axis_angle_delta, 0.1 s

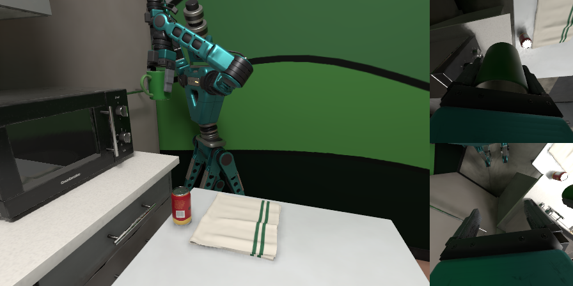R 282 34 1362, 0 0 -100, 0 100 0, 94. L 366 347 1186, 18 8 -98, -42 91 0, 82. Camera 573 1191 1259, -43 -85 -31, -89 45 0

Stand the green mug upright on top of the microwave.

right position: 0.0 0.0 0.0
left position: 3.0 -2.0 3.9; rotation: -0.01 0.00 -1.00 2.5; gripper: 7.2
